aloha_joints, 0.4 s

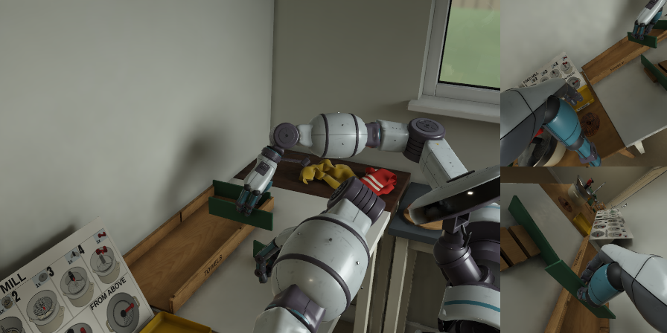R joints -27 120 70 96 126 -55 -67, 799 -279 973, 34 0 -94, 6 100 2, 2, tips 21 46 152, 29 69 154, 6 69 155. L joints 146 59 -62 144 95 -105 84, 471 163 1090, 0 0 -100, -100 0 0, 119, tips 21 14 152, 30 -130 154, 6 -130 154. Torso joints 256. Base. Camera 140 1116 1803, 39 -83 -41, -90 -43 1
[2.557, 1.025, -1.083, 2.511, 1.658, -1.829, 1.459, 1.00, 0.021, 0.014, 0.152, 0.030, -0.130, 0.154, 0.006, -0.130, 0.154, -0.472, 2.087, 1.227, 1.678, 2.197, -0.961, -1.161, 0.02, 0.021, 0.046, 0.152, 0.029, 0.069, 0.154, 0.006, 0.069, 0.155, 0.256, 0.000, 0.000, 0.000]

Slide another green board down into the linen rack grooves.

[2.556, 1.027, -1.083, 2.512, 1.659, -1.828, 1.459, 1.00, 0.021, 0.014, 0.152, 0.030, -0.130, 0.154, 0.006, -0.130, 0.154, -0.577, 2.235, 1.280, 1.370, 2.327, -1.061, -1.424, 0.00, 0.025, 0.070, 0.143, 0.029, 0.053, 0.147, 0.007, 0.060, 0.151, 0.256, 0.000, 0.000, 0.000]
